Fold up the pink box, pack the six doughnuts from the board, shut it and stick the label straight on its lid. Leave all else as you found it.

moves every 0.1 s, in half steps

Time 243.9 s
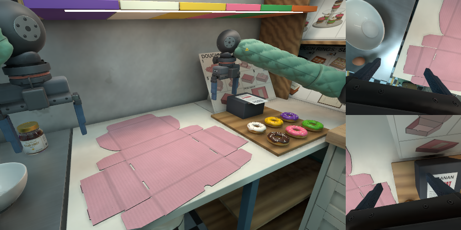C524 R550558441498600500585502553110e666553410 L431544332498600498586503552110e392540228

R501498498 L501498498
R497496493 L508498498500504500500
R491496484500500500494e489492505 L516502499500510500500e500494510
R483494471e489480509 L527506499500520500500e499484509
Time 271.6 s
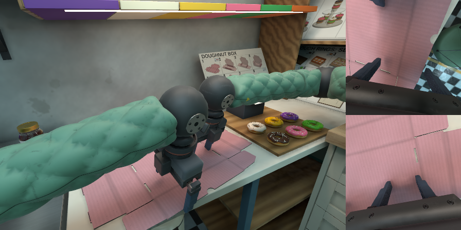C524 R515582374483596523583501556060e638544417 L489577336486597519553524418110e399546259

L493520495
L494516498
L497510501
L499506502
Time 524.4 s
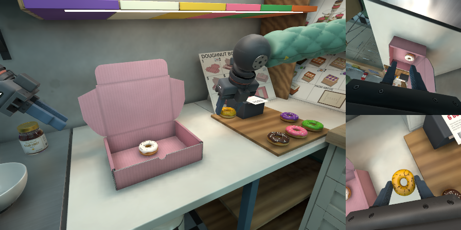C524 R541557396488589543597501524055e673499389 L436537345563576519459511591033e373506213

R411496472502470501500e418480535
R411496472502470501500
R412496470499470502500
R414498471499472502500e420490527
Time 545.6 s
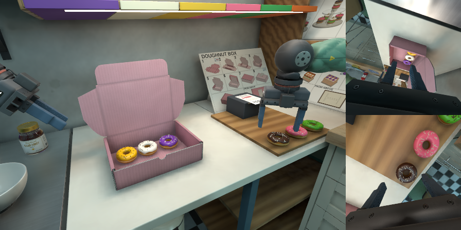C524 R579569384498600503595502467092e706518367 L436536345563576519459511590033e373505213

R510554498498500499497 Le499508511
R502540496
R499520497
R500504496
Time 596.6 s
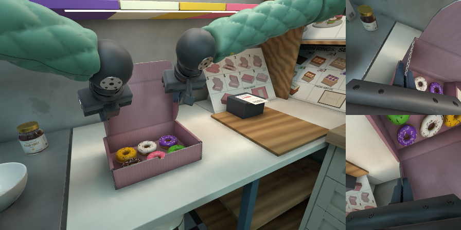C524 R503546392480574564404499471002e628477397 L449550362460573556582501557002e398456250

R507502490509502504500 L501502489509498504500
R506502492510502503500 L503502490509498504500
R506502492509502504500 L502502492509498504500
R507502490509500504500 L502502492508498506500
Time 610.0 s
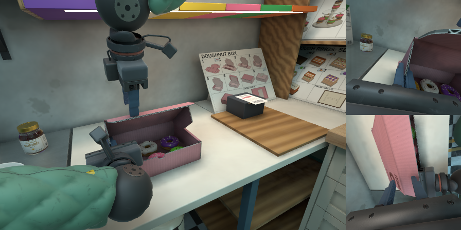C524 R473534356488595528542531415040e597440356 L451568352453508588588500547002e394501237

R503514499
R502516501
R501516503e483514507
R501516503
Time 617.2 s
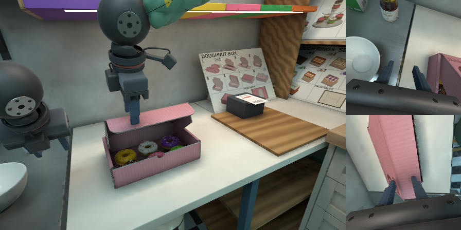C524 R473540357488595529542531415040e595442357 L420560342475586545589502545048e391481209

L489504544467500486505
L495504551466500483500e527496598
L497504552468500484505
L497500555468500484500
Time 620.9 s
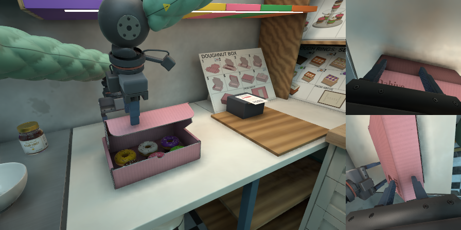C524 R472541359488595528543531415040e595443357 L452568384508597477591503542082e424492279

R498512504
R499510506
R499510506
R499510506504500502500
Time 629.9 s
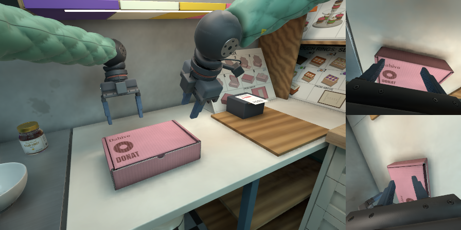C524 R512543375478585547538552424039e637454366 L455556386511595472591502542095e427488281

R578460559523502512500e606548508 L518478495496500498500
R578462554522500509500e608572511 L519482494
R582464550524500510500 L521484490498500499500
R586470547523500512497 L521486490496500498500
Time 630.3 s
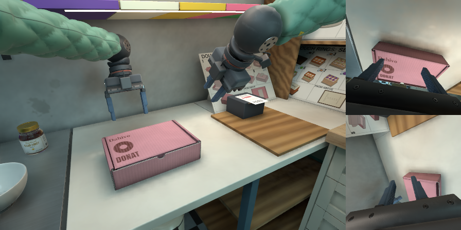C524 R529536386471574560533567433036e663465366 L460552385511595470591502542095e428486282

R588472544523500512507e613584493 L521488490
R590476544524502510500 L521490490498500499504
R591480545524502510500 L522490491498500499500
R590478544525500512500 L522492491498500499505
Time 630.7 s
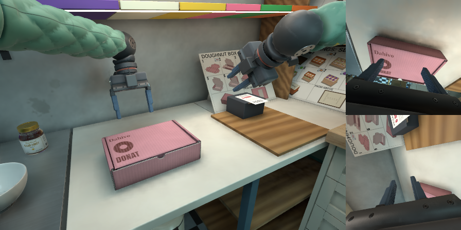C524 R549532395466560572527580446036e688482362 L464551384512594468591503542100e429485282

R589476542525500512500 L522490491498500499500
R590474543523500512496e598600455 L523490489
R592476544523500512500 L523490489499500497500
R593478546525502512495 L522488491497500496503
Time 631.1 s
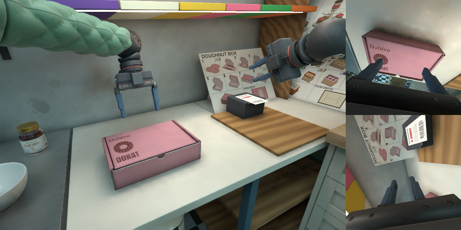C524 R569528404461544581519590460031e711502350 L469549383513594467591502542103e430484283

R590478543526502511500 L522490491
R590478540524500510500 L521490493498500499500e522504520
R583478535521500511500 L520490492498500499500
R574480530520500510500 L517490493
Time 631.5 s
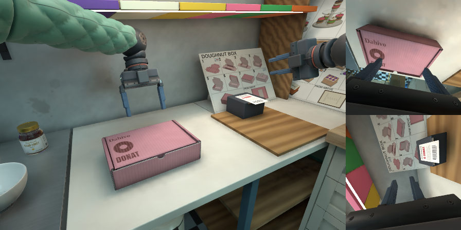C524 R587525412459527587512596476031e728520335 L474548382514593466591502542103e431483283

R556482523516500508500 L512492495498500499500
R541488516513500506503 L507496495498500499504
R521490508
L502496496
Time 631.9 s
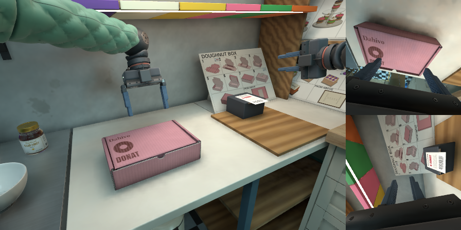C524 R595524416458520589509598482031e733527327 L475547381514593465591502542107e432483284

L500496496500500500497
R500496496500502500503
R502496496500500500503
R500496496500500500496
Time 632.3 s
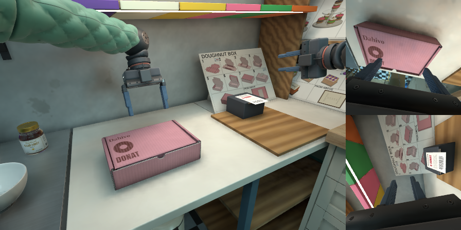C524 R595524416458520589509598482034e734527327 L476547381514593465591502542104e432483284

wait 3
R499496497
hold
R497496496
R496494496
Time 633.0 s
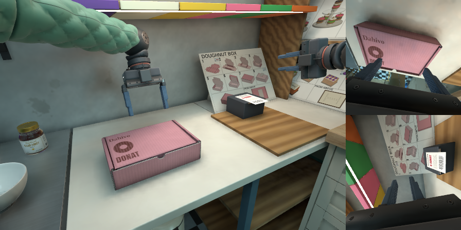C524 R595524416458520589509598482030e733527327 L476547381514592465591502542104e432483284

hold
hold
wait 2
R498500495
R493504492496496503500
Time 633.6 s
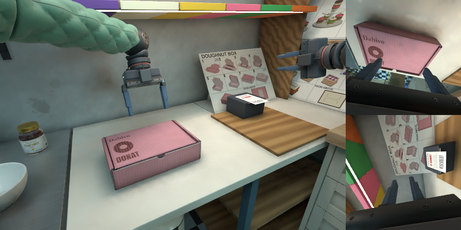C524 R594524415458520589509598482030e733527327 L476547381514592465591502542104e432483284

R487510489491494505500
R482516487488492507500
R476522481485490508500
R472528475481488511500
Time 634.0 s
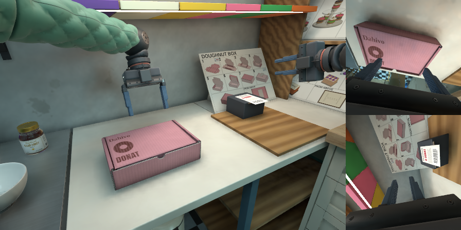C524 R591528414452525584505597474030e733526328 L476547381514593465591502542104e432483284

R468530471478484513500
R466532465472482515500
R462532459468482520500
R458532455466482523500
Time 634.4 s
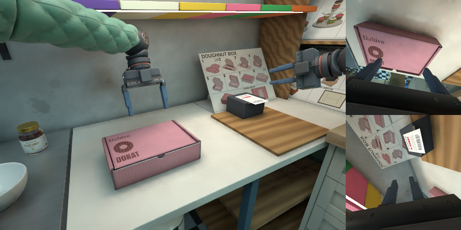C524 R586534409442533574500591459030e733526328 L476547381514592465591502542104e432483284

R456530449463482526500
R457526447460482527500 L497498496
R457520443457482532500
R457510443456484534500
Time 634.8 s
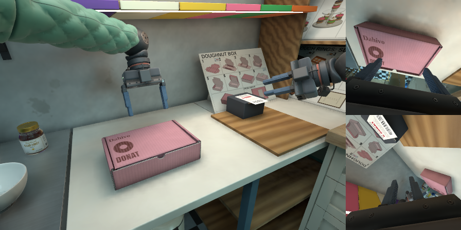C524 R576542399424538553488572432030e733526328 L475547381514592465591502542104e432483284

R459504444453486537500
R462496446449488540500
R466488452447490543500
R470480461446494545500
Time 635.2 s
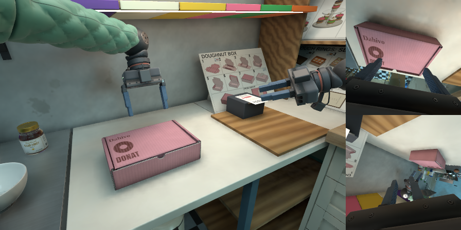C524 R569543389411530534479538410030e733526328 L475547381514592465591502542104e432483284

R475474470448498546500
R479470479446502545500
R485468490444504546500
R490470502444508546500
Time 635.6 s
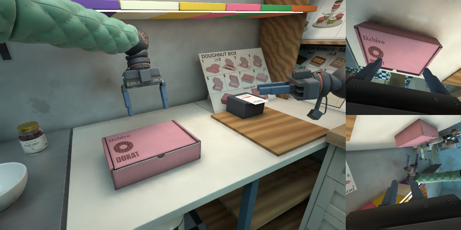C524 R566539386404511526473493404030e732526329 L475547381514593465591502542104e432483284

R499472515446514545500
R505478525447518543500
R514486536446522542500
R522494542445524540500
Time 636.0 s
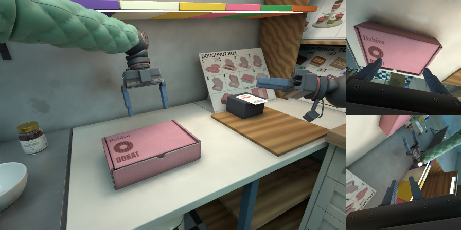C524 R567537391407493537472448420030e732526330 L475547381514593465591502542104e432483284

R528504547449526535500
R532514552451528531500
R537524552452530530500
R539530548456530525500
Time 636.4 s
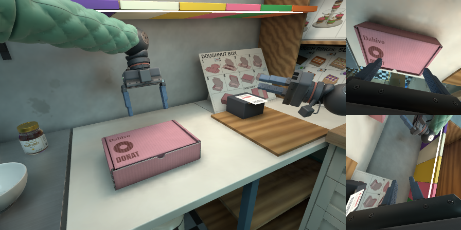C524 R572540399417489555475420446030e732527330 L475547381514593465591502542104e432483284

R540538545457530523500
R542544541459530520500
R543546535462530517500
R539546528467528513500
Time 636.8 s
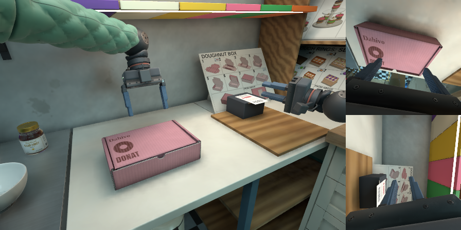C524 R581550409435498576482403482030e731527330 L475547381514593465591502542104e432483284

R538546523471526510500
R536544518473524509500
R532540512476520508500
R527534509479518505500
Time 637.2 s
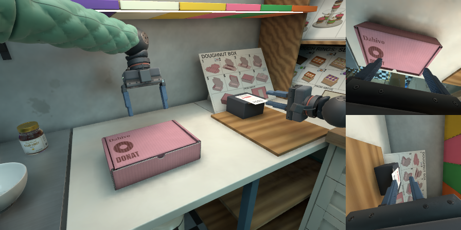C524 R587558412447509584487401503030e731527330 L475547381514592465591502542104e432483284

R522528504483516503500
R517522502487512503500
R512514499490508502500
R507506499
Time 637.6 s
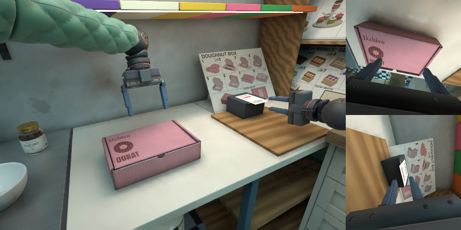C524 R591565413456518588491402516030e731527331 L475547381514592465591502542104e432483284

R503500499497502501500
R501498498
hold
hold
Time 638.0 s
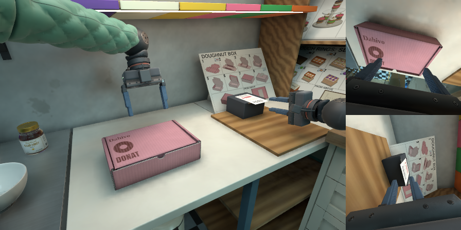C524 R592565413456519588492402517030e731527331 L475547381514592465591502542104e432483284

R494498504504500500496
R489500513508500502494
R483502525510500503500 L499496497
R480504535509500504494
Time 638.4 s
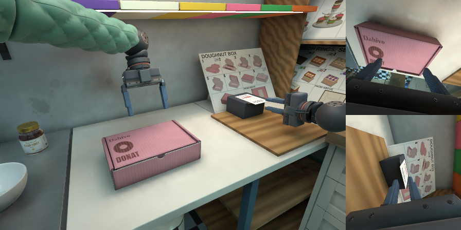C524 R589566418456514589493401512018e728527334 L475547381514593465591502542104e432483284

R482500536507500504500
R485496530505500503494
R489494522
R491494513
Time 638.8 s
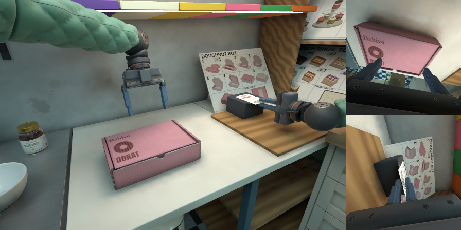C524 R586567424456510589495401509012e724526340 L475547381514592465591502542104e432483284

hold
R498496499
R499496497500500500496
hold
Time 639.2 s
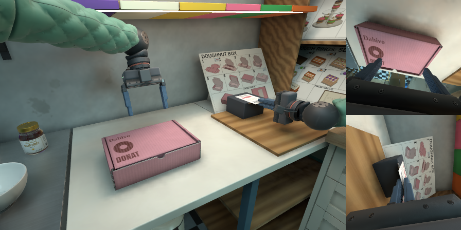C524 R586567425456510589495401509006e723526340 L475547381514593465591502542104e432483283

R499496497500500500497
hold
hold
hold
R499494497
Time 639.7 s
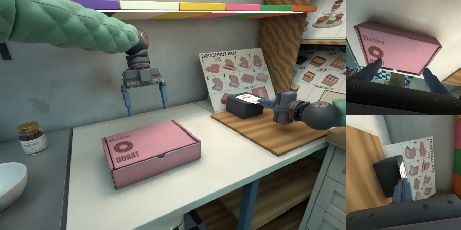C524 R586567425456511589495401509000e723526340 L475547381514592465591502542104e432483284

R499490497
R499486497
R499484497
R499484497
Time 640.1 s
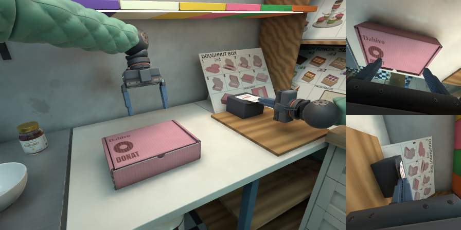C524 R586565425456511589495401509000e724526340 L475547381514592465591502542104e432483284

R499484497
R499484497
R499484497
R498486499
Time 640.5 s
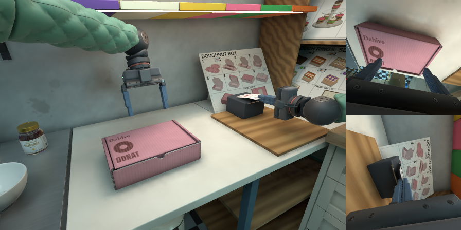C524 R586563425456510589495401509000e724525340 L475547381514593465591502542104e431483283

R498486499
R498488499
hold
hold
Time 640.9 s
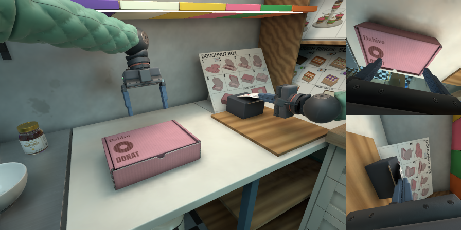C524 R585561425456511589495401509000e724525340 L475547381514592465591502542104e432483284

hold
R501492498
R501488498
R499484497
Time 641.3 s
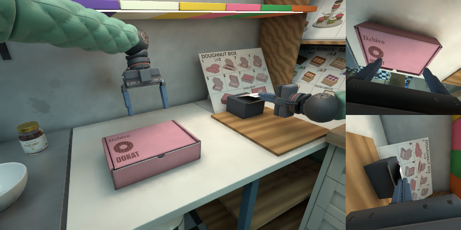C524 R586560426456511589495401509000e724525339 L475547381514592465591502542104e432483284

R498482499
R498484499
R498484499
R498484499
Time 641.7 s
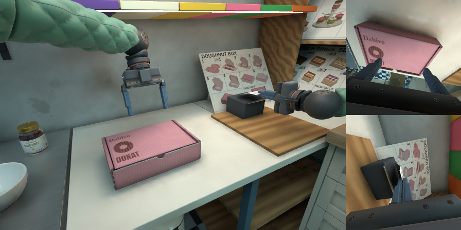C524 R585558426456511589495401509000e724525339 L475547381514592465591502542104e432483284

R498484499
R498486499
R498484499
R497484501
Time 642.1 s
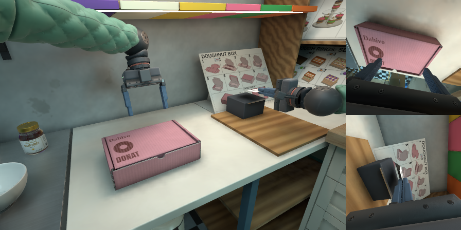C524 R585555426456511589495401509000e724525339 L475547381514592465591502542104e432483284

R498484499
R498486499
R501484498
R502484496
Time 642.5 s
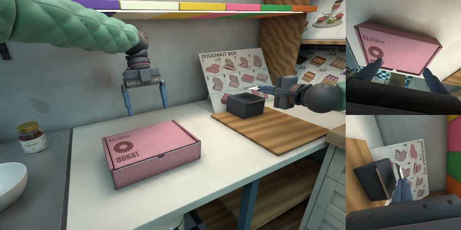C524 R585553427456511589495401509000e724524339 L475547381514592465591502542104e432483284

R501484494
R501486494
R500486496
R500488496
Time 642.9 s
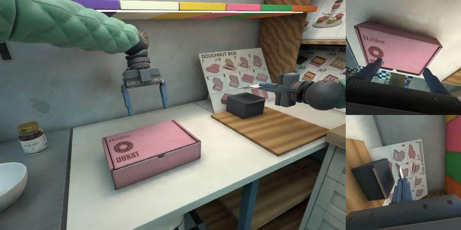C524 R585551426456511589495401509000e725524338 L475547381514593465591502542104e432483284

hold
R499494497
hold
hold
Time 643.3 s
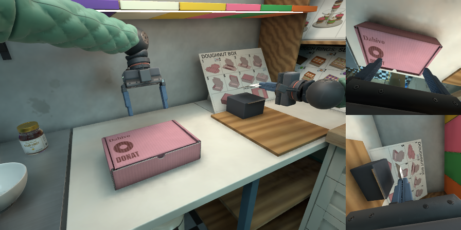C524 R585550426456511589495401509000e725524338 L475547381514592465591502542104e432483284

R491496491
R477498480
R457498465e465488539
R442500455
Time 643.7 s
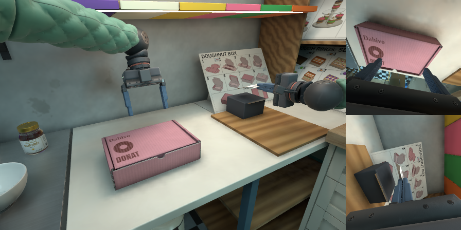C524 R582550424456511589495401509000e722523342 L475547381514593465591502542104e431482284

R431500450
R428504447e439488559
R429500445
R431500446
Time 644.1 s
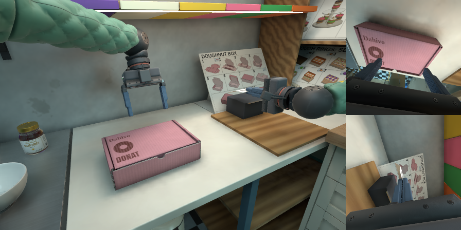C524 R566551412456510589495401509000e712521352 L475547381514592465591502542104e432482284

R430504443498498499500e429486558
R428504442
R429502440499498497500
R430502443e414492556
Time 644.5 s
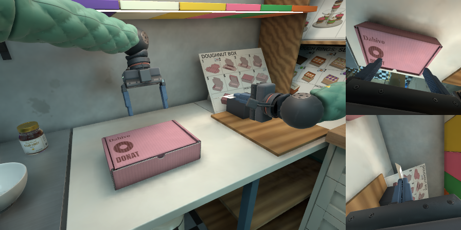C524 R553552402455511589494401510000e697518364 L475547381514593465591502542104e432482284

R430502443498500499500
R433502442
R431502441498498499500e403494548
R431504441
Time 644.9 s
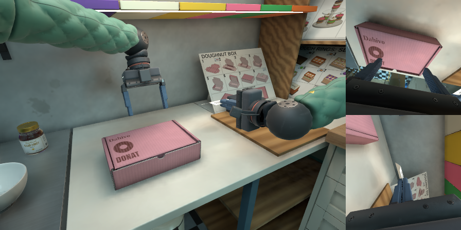C524 R537554389455513588493401511000e679517374 L475547381514592465591502542104e432482284

R427504444
R426508446e387504540
R425508454
R421508456
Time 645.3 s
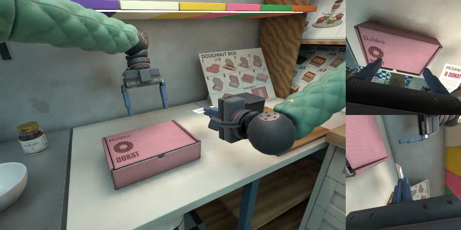C524 R522555379454513588493401511000e657516382 L475547381514592465591502542104e432482284

R418508457e385510525
R419506456
R418506457e388510514
R422508459 Le509516513
